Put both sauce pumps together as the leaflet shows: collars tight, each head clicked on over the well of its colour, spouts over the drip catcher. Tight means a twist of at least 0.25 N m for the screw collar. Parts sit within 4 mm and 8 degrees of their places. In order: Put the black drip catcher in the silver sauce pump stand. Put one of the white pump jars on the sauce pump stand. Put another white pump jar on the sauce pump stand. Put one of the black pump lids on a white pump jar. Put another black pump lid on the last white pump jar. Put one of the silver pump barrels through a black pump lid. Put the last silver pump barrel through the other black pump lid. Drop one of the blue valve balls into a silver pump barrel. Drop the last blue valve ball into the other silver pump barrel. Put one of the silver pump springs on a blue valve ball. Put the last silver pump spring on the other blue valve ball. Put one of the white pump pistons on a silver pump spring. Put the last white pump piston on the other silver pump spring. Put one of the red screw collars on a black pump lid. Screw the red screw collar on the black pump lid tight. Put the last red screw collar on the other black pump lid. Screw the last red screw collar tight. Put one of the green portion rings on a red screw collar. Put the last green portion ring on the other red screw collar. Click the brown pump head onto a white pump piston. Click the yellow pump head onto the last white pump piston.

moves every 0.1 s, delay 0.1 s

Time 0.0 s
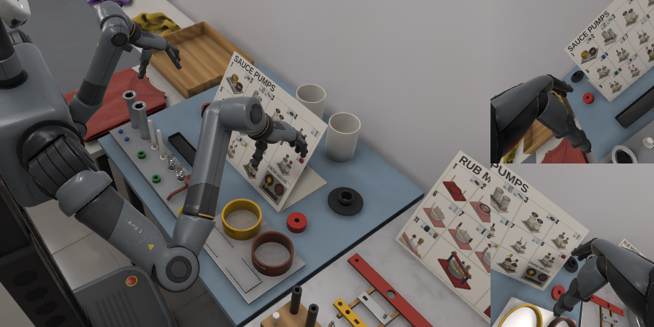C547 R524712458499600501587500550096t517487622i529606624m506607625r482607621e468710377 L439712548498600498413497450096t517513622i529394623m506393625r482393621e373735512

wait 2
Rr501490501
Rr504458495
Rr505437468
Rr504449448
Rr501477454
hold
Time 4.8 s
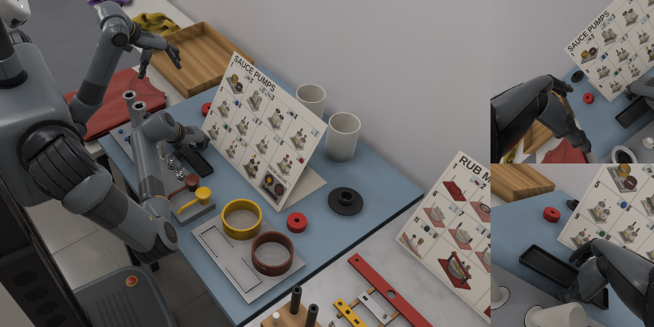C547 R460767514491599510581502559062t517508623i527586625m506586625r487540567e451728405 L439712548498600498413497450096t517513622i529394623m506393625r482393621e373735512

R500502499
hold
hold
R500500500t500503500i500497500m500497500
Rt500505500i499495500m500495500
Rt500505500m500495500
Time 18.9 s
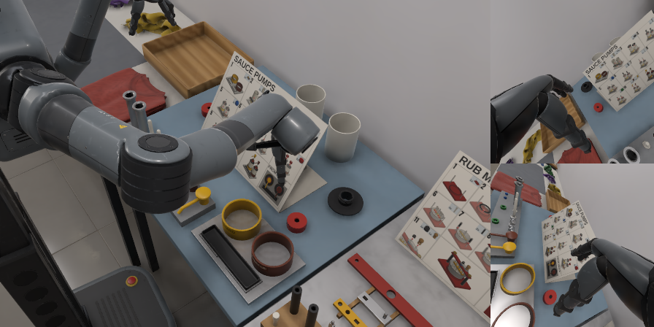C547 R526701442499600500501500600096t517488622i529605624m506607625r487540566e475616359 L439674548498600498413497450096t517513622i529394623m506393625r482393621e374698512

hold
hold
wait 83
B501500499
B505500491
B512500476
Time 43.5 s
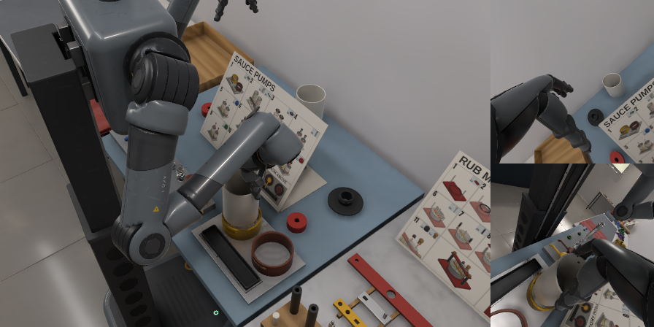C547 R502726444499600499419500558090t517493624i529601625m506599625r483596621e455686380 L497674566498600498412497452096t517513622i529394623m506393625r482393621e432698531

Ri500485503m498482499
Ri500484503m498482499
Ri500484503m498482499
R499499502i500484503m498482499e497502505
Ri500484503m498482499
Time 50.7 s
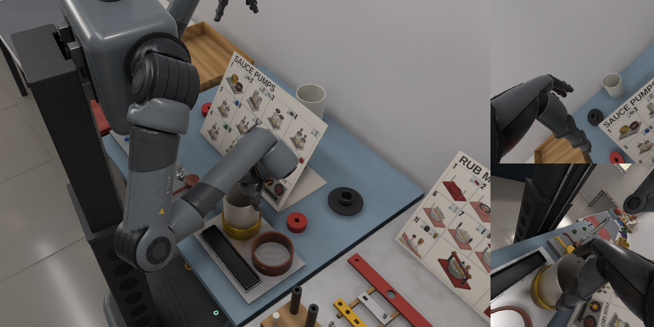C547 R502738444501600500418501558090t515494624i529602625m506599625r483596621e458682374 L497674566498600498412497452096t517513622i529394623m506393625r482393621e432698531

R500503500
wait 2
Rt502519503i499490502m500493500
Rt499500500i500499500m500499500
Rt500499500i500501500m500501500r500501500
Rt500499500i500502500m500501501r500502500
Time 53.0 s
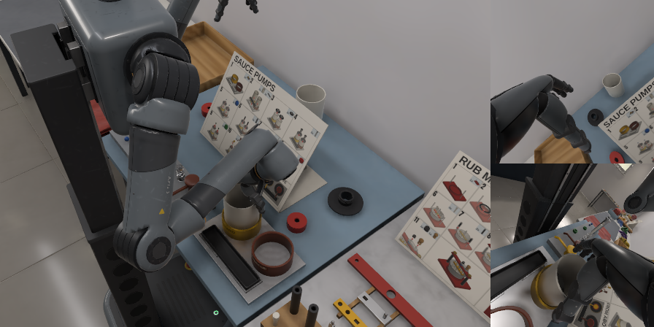C547 R502738444502600501418501558096t517480617i530614618m506615620r481615616e458682374 L497674566498600498412497452096t517513622i529394623m506393625r482393621e432698531

R503475500499500502500m500501499r500501499
R509474498499501502500e515497494
R515477496499502502500e526491485
R527484492499505501500e530491486
R538491488500507500500
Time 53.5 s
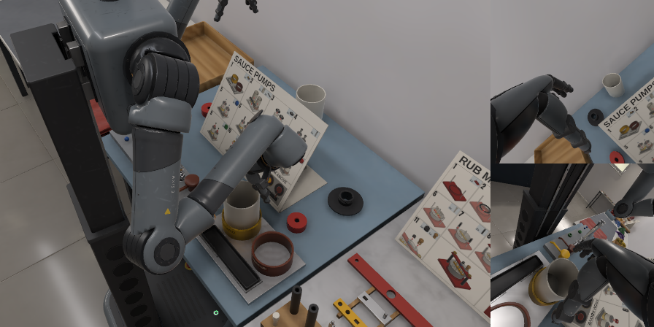C547 R507725443499600499420500560096t517479617i530615618m506616619r481616615e468679369 L497674566498600498412497452096t517513622i529394623m506393625r482393621e432698531

R544494487500508500500e528492493
R544494487500507500500
R544494487500507500500
R544495488500508500500
R544495492500508500500
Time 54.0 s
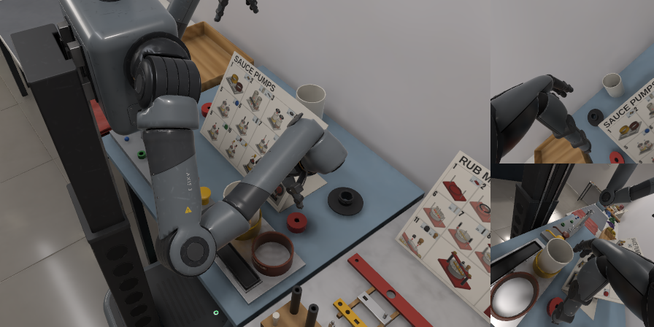C547 R528722436498600499428500569096t517479617i530615618m506616619r481616615e479678368 L497674566498600498412497452096t517513622i529394623m506393625r482393621e432698531

R544496497500508499500
R544497503500508499500
R543498508500508499500
R541499513500507500500
R539499518499507500500
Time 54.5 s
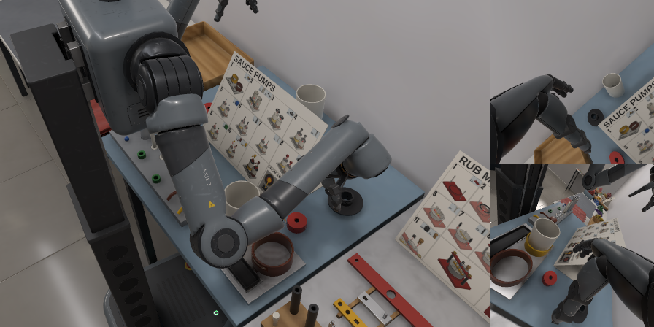C547 R554720437498600500440499580096t517479617i530615618m506616619r481616615e498679376 L497674566498600498412497452096t517513622i529394623m506393625r482393621e432698531

R538500521499507499500
R538500523500507499500
R538500524501507499500
R538499524500507499500
R538500523500506499500
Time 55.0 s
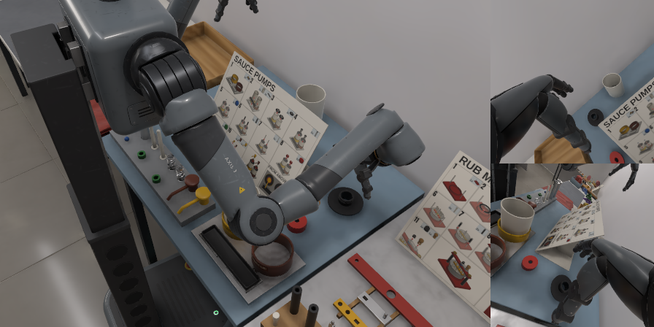C547 R572720447498600499450499586096t517479617i530615618m506616619r481616615e511679386 L497674566498600498412497452096t517513622i529394623m506393625r482393621e432698531

R538500524500506499500
R537500525500507499500
R535499527500508499500
R528500533500507499500
R518500539500506499500
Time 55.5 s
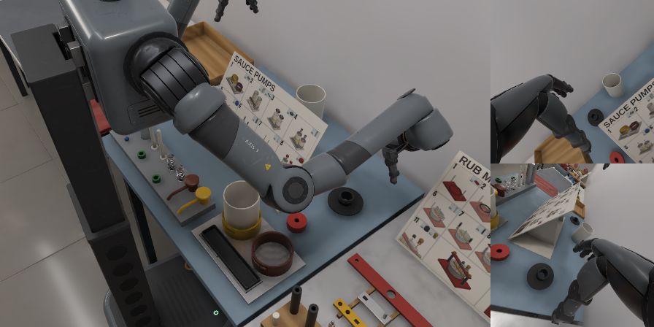C547 R594720462498600499463500593096t517479617i530615618m506616619r481616615e528673406 L497674566498600498412497452096t517513622i529394623m506393625r482393621e432698531

R505501542500504499500
R493501543
R484501543501501499500
R480501540501502499500
R478502540
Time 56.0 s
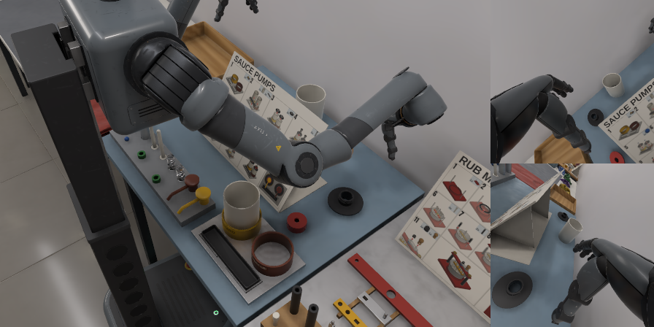C547 R593720484498600500468500595096t517479617i530615618m506616619r481616615e529675417 L497674566498600498412497452096t517513622i529394623m506393625r482393621e432698531

R479502541500501500500
R481501542500501500500
R481501541
R480500541500501500500
R478500540
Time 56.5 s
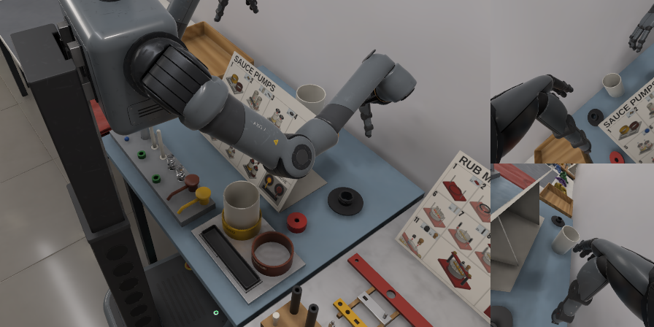C547 R582721506498600499470500595096t517479617i530615618m506616619r481616615e527677427 L497674566498600498412497452096t517513622i529394623m506393625r482393621e432698531

R477500540501501499500
R478502540501501499500
R479502540500501500500
R479502539500501500500
R480505537
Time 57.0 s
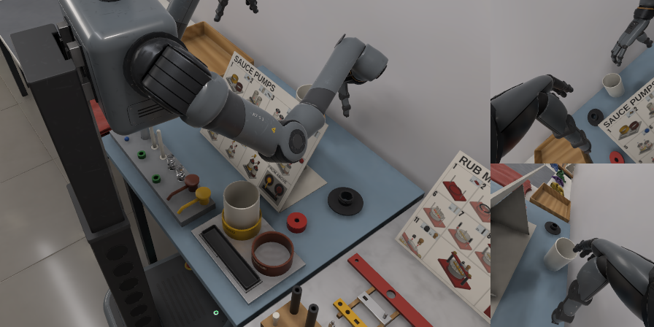C547 R570722528498600499472500596096t517479617i530615618m506616619r481616615e524677440 L497674566498600498412497452096t517513622i529394623m506393625r482393621e432698531

R480508535501501500500e499495517
R482511531e505491512
R485514527e507488512
R487516525e504488515
R489517523
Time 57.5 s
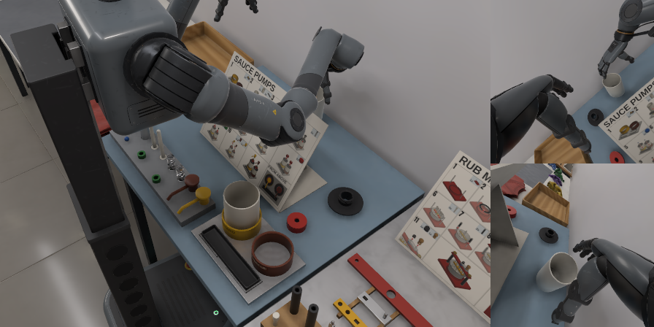C547 R561728545498600499473500596096t517479617i530615618m506616619r481616615e525672449 L497674566498600498412497452096t517513622i529394623m506393625r482393621e432698531

R491514519
R493510515
R496505508
R499501502
hold
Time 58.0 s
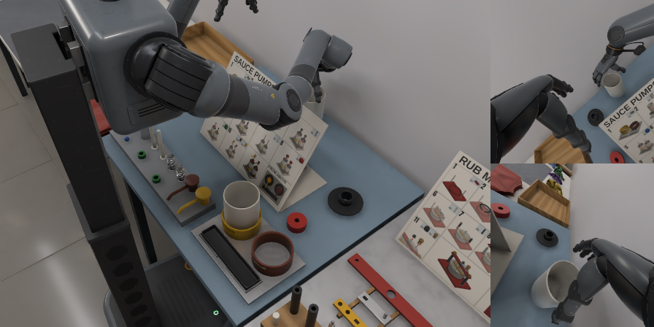C547 R557733553498600500473500596096t517479617i530615618m506616619r481616615e523670455 L497674566498600498412497452096t517513622i529394623m506393625r482393621e432698531

hold
hold
hold
R500510500
R501519500
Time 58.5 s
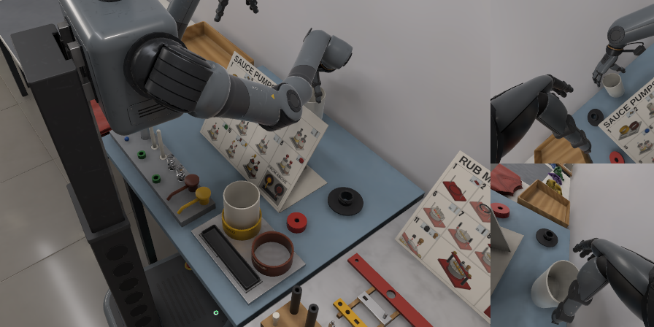C547 R557733553498600500473500596096t517479617i530615618m506616619r481616615e523670455 L497674566498600498412497452096t517513622i529394623m506393625r482393621e432698531

R501522500
R500520500
R500513499
hold
hold
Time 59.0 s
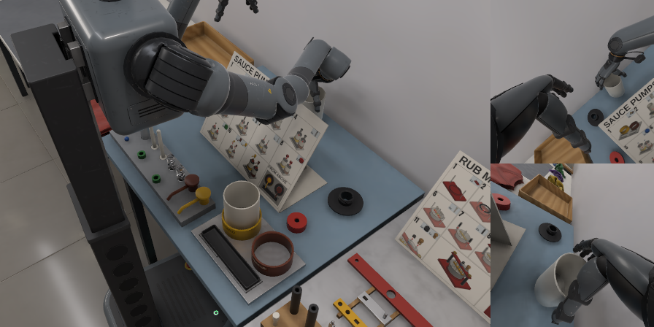C547 R558743553498600500473500596096t517479617i530615618m506616619r481616615e521669460 L497674566498600498412497452096t517513622i529394623m506393625r482393621e432698531

hold
hold
hold
R501501500
hold
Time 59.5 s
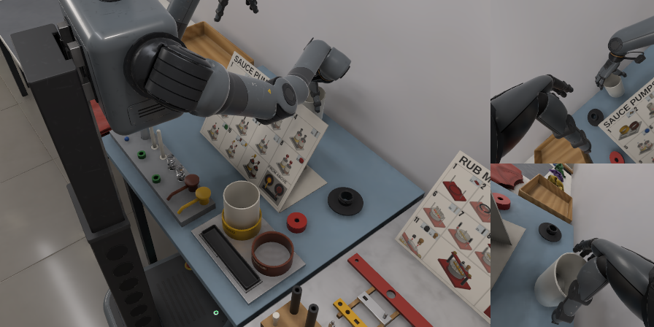C547 R558743552498600500473500596096t517479617i530615618m506616619r481616615e521669460 L497674566498600498412497452096t517513622i529394623m506393625r482393621e432698531

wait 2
R500499500t500506503i499495503m500496503r500496503
hold
Rt500505503i499494503m500495503r500496503
Rt500503502i499494503m500495503r501495503
Rt500503502m500495503r501494503
